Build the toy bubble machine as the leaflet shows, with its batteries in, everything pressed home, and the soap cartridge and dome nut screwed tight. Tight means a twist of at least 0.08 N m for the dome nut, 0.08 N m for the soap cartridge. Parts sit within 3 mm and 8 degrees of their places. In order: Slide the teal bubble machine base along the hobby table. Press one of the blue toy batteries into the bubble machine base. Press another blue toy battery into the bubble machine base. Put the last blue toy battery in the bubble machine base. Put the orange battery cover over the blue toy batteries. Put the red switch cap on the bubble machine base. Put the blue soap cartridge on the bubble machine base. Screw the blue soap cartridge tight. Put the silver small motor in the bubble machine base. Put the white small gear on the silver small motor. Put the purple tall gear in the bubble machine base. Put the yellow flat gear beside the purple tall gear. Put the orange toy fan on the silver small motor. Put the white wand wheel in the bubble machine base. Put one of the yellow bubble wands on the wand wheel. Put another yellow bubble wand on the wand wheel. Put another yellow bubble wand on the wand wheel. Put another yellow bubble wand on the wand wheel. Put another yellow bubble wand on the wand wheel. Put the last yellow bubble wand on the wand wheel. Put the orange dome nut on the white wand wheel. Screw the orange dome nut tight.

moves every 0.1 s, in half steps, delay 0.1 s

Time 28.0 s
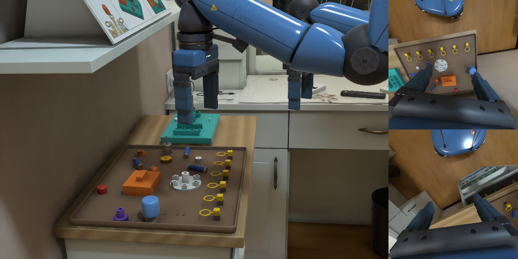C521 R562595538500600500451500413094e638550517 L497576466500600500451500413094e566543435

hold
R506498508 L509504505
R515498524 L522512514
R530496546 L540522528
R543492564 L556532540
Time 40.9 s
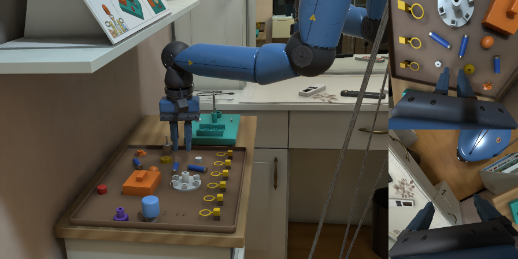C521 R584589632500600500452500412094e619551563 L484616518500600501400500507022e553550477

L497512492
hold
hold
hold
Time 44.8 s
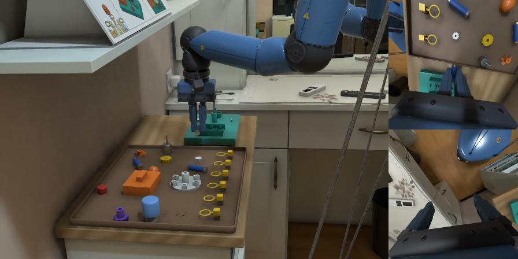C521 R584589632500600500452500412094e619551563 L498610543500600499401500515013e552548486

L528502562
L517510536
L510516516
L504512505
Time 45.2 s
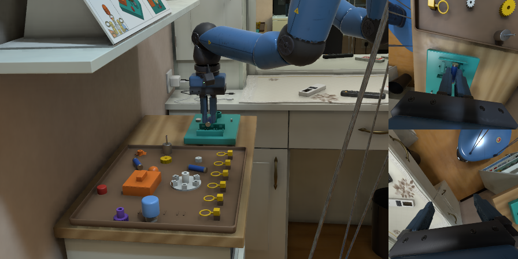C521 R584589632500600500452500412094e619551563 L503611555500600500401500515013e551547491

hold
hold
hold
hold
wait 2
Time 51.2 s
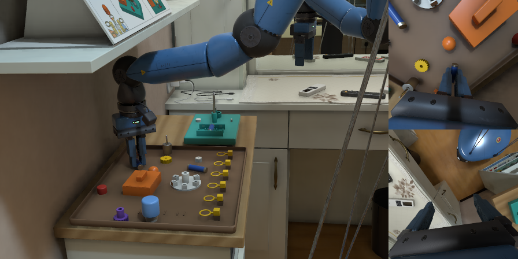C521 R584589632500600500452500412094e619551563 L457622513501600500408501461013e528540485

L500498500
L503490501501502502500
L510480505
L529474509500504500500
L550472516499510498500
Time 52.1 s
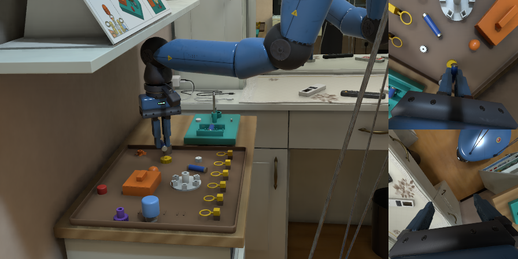C521 R584589632500600500452500412094e619551563 L475612522499600500404499473013e543547482

L580478578499528498500
L566488591502532499500
L551500599502534499500
L541508598499534498500
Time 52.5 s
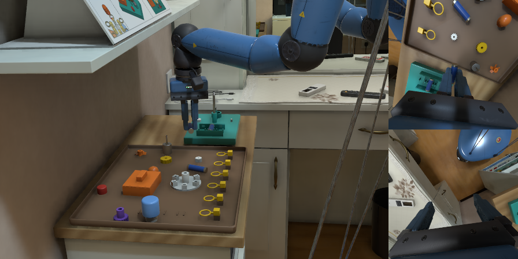C521 R584589632500600500452500412094e619551563 L493609542500600500400500498013e550548486

L529510583499528498500
L519510561502520499500
L510514535502512499500
L505516515502506499500
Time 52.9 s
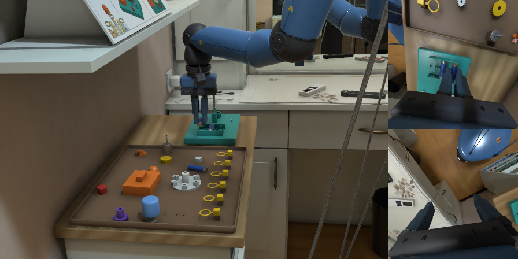C521 R584589632500600500452500412094e619551563 L497611555500600500401500514013e548545493

hold
hold
hold
hold
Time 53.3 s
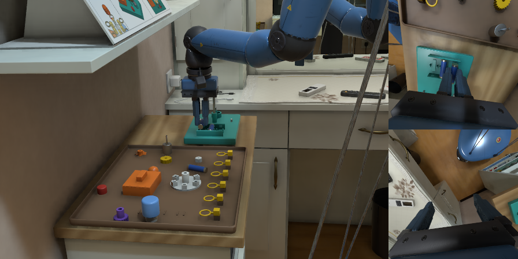C521 R584589632500600500452500412094e619551563 L498613556501600500401500515013e547545494

hold
hold
hold
L501504497
L501510496
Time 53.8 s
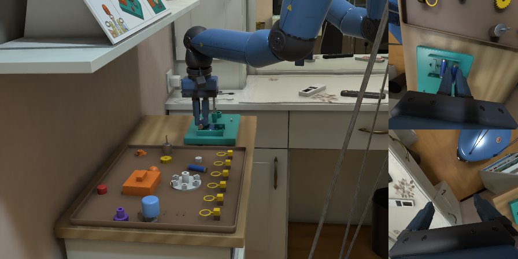C521 R584589632500600500452500412094e619551563 L498613556500600500401500515013e547545494

L501514497
L500512500
L500508500
hold
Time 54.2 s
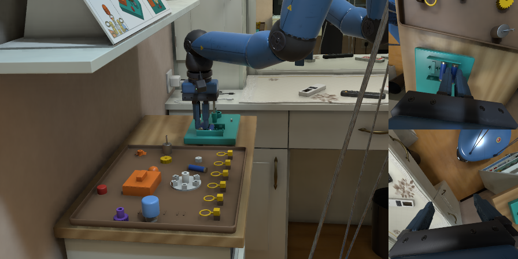C521 R584589632500600500452500412094e619551563 L498615556501600500401500515013e547545494

hold
L500504500498500501515
L500504500498500501503
L500496500
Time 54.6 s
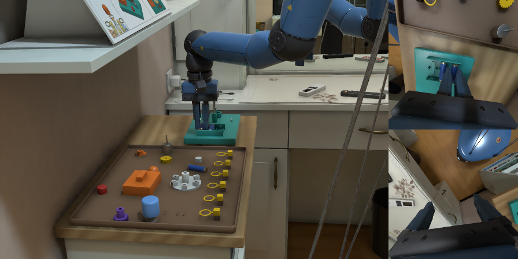C521 R584589632500600500452500412094e619551563 L498615556500600500401500515014e547545494

L503484501
L504482501502500499480
L502488499
L502496499500500500500
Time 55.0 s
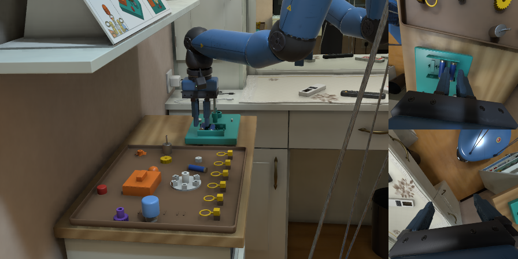C521 R584589632500600500452500412094e619551563 L498613556500600500401500515006e548545494

hold
L498504501
L498510501
L500512500
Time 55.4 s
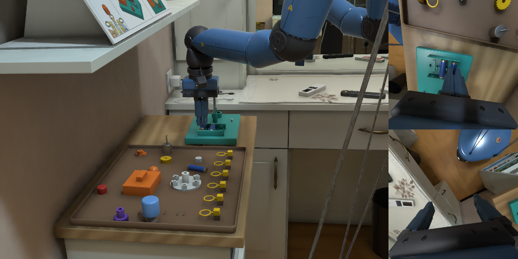C521 R584589632500600500452500412094e619551563 L498613556500600500401500515006e547545494

L500516500
L500516500
hold
L500512500
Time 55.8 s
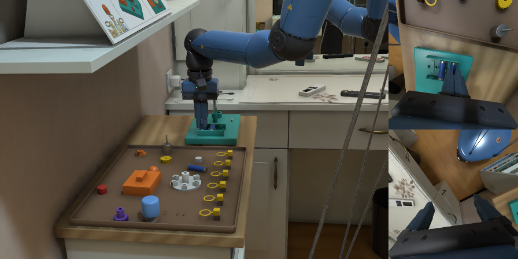C521 R585589632500600500452500412094e619551563 L498614556500600500401500515006e547545494

hold
hold
L500498500
L499486498500498500524
L500480487500490500500
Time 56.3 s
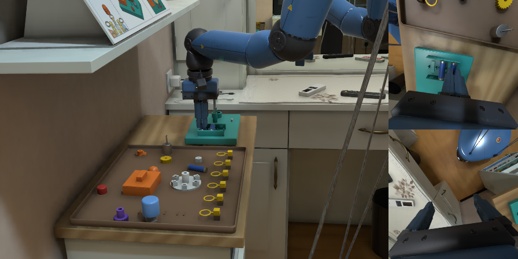C521 R584589632500600500452500412094e619551563 L498613556500600500401500515005e548545494

L501482468500480500500
L502488438500460500500
L498492416500440500500
L493496396500422500500
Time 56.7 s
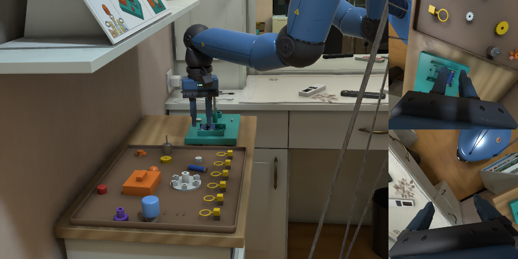C521 R584589632500600500452500412094e619551563 L497610544500600500401500485030e552548485

L487500384500410500500
L488510381500412500500
L489516385500420500500
L492524397498434501500
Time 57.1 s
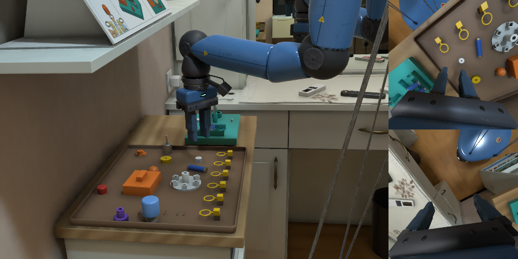C521 R584589632500600500452500412094e619551563 L495612518500600501430501428030e561551473

L495530413498450501500
L497528437498468501500
L499522462498480501500
L498514484
